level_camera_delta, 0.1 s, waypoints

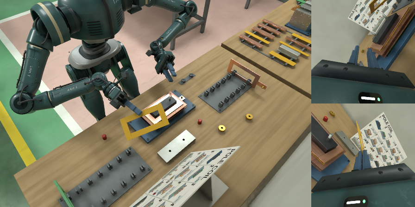R -59 725 546, 78 22 -59, -12 -87 -48, 1. L 84 747 767, 34 5 -94, -39 92 -9, 25. Base. Camera 868, 1 78 63, 100 -1 0

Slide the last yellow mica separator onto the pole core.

R519501533483487501499 L533491515495494513500 B500500500
